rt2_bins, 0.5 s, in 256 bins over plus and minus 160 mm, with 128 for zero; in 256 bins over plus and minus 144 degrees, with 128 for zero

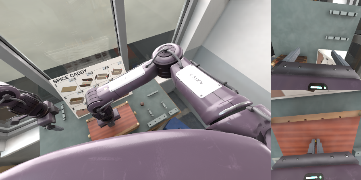R 292 105 97, 0 0 -100, 34 -94 0, 5. L 340 387 149, 0 0 -100, 94 33 0, 110. Base. Camera 123 -6 712, 52 -8 -85, -15 -99 0

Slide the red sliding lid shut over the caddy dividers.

0 128 128 127 128 128 128 200 128 128 128 128 128 128 0 128 128 128
